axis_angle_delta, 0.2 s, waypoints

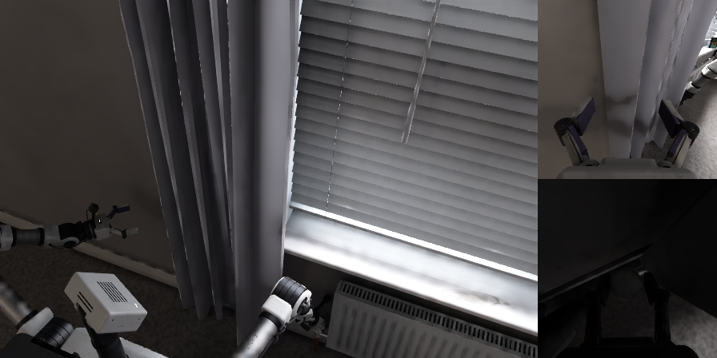R 662 -384 211, 42 -17 -89, -39 -92 0, 53. L 537 274 669, 74 -67 -7, -67 -74 -2, 96. Camera -378 -598 2021, 66 27 -70, 38 -92 1

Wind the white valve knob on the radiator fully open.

right position: -1.4 0.5 2.5; rotation: 0.02 0.44 0.90 0.1
left position: 0.0 0.0 0.0; rotation: 0.35 -0.93 0.12 0.1
